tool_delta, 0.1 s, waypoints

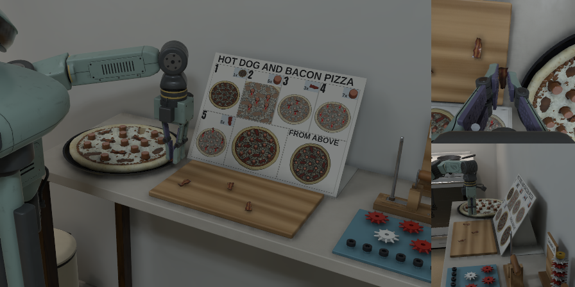R -86 638 1361, 0 100 0, -91 1 41, 14. Camera 711, 1 41 91, 100 -3 0

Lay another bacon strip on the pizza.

R470542501499500501496
